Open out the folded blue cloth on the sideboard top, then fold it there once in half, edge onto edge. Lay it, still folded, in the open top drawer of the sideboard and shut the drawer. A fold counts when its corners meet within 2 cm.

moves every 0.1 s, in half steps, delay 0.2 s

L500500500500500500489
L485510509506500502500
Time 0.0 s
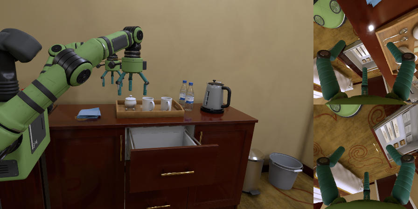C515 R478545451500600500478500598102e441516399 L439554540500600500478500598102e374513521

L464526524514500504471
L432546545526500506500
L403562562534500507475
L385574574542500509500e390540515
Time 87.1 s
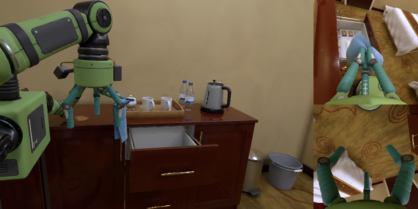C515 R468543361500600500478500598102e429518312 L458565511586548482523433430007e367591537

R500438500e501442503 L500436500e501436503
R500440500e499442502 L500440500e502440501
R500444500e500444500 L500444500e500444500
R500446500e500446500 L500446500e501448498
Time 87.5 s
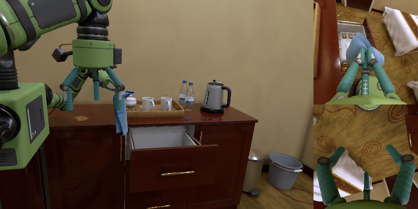C515 R468531361500600500478500598102e429506313 L458553511586548482523433430007e367578537

R500448500e501446498 L500448500e501448498
R500446500e501444498 L500446500e501446498
R500446500e499442497 L500446500e501446498
R500452500e500446496 L500452500e500454496
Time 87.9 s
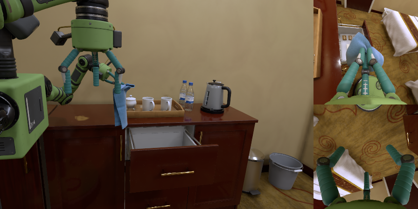C515 R468522361500600500478500598102e429497313 L458544511586548482523433430007e367569537

R500466500e500460496 L500466500e500468496
hold
hold
hold
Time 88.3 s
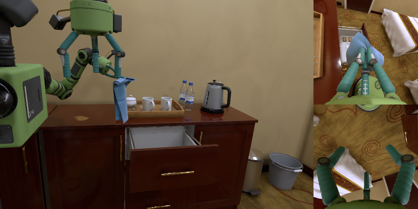C515 R468515361500600500478500598102e429490312 L458537511586548482523433430007e367564537

hold
hold
hold
hold
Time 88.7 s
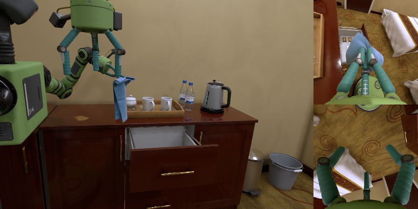C515 R468515361500600500478500598102e429489312 L458537511586548482523433430007e367563537

L514500497502492501500
L530500495503482503500
L542500492502476505500
L547500491501472507500
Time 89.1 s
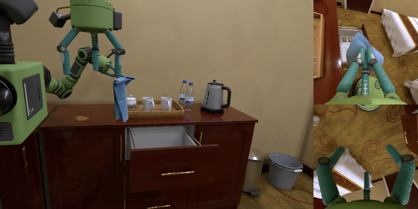C515 R468515361500600500478500598102e429489312 L458537511586548483523433430007e367563537

L547500491501472507500
L540500497500472504500
L532500500501476503500
L528500501501480503500e479308467
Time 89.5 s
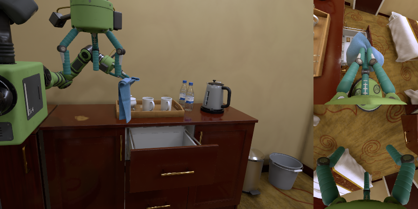C515 R468515361500600500478500598102e429489312 L465537509586551495535435433007e365545541

L528502494500482504500e510352465
L533500494500484504500
L540502493500478504500
L553500492501470507500
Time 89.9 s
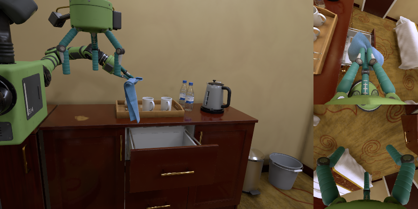C515 R468515361500600500478500598102e429489312 L470537509585553507545437437007e361513538

L561502488501464507500
L564502486501462507500
L558502485501468507500
R500500500 L545500490502474505500e578456452
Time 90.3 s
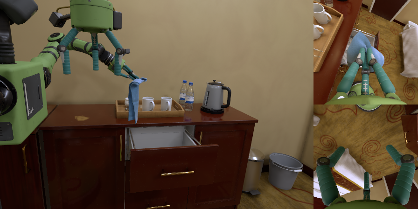C515 R468515361500600500478500598102e429489312 L478537509580556520557439445007e371495530

L528500494501482503500e553478472
Le531494489
L504500500500496500500
hold
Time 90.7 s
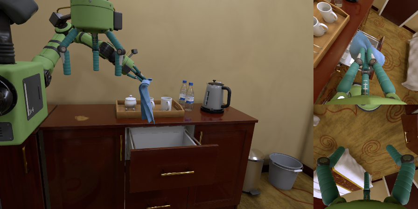C515 R468515361500600500478500598102e429489312 L486537507574558533567441454007e385485522

hold
hold
hold
hold
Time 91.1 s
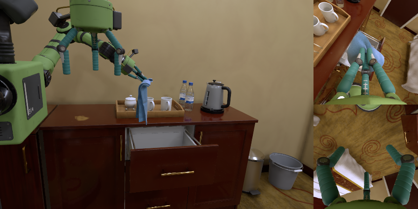C515 R468515361500600500478500598102e429489312 L487537506573558534568441455007e387484521

hold
hold
hold
hold
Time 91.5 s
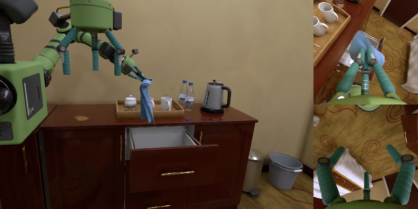C515 R468515361500600500478500598102e429489312 L487537507574558534568441455007e387485521

hold
hold
hold
hold
